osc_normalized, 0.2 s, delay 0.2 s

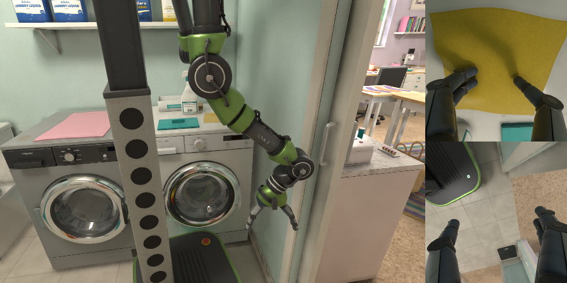R 254 -287 731, 7 -3 -100, 94 -34 8, 126, tips 0 -75 146, 12 74 147, -12 74 147. L 372 484 869, 0 -1 -100, -31 -95 0, 61, tips 0 39 146, 12 -39 147, -12 -40 146. Base. Camera -101 -761 1282, 29 87 -41, 95 -33 -2

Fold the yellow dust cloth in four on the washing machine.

[0.000, 0.000, 0.000, 0.000, 0.000, 0.000, -1.00, 0.000, 0.000, 0.000, 0.000, 0.000, 0.000, 0.000, 0.000, 0.000, 0.000, 0.000, 0.000, 0.000, 0.000, 0.000, 0.25, 0.000, -0.013, -0.001, 0.000, 0.008, -0.001, 0.000, 0.007, 0.000, 0.000, 0.000, 0.000]
